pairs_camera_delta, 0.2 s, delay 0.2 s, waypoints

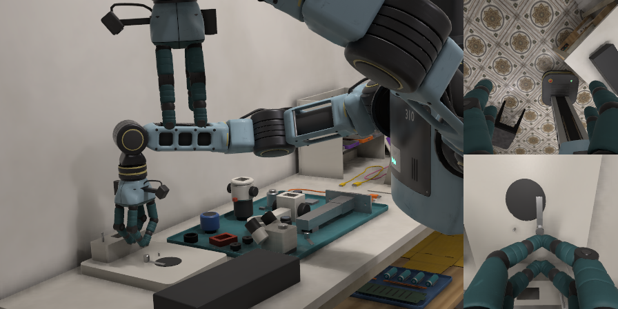R -200 180 1612, 5 98 20, -58 19 -79, 0, tips 19 -3 130, 19 6 131, -19 5 131, -19 -5 130. L -62 -57 955, 5 98 20, -11 -20 97, 112, tips 19 66 131, 19 -66 131, -19 -66 131, -19 66 131. Base. Camera 567, -5 -98 -20

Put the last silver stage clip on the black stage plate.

R: position x=+0 y=-3 z=-1 rotation rx=-0.1 ry=+0.2 rz=+0.2 thumb thumb_x=+0 thumb_y=+25 thumb_z=-17 index index_x=+0 index_y=-38 index_z=-30 middle middle_x=+0 middle_y=-36 middle_z=-30 ring ring_x=+0 ring_y=+36 ring_z=-29 | L: position x=+0 y=+0 z=+0 rotation rx=+0.0 ry=+0.0 rz=+0.1 | base forward=+0 left=+0 turn_left=+0.0
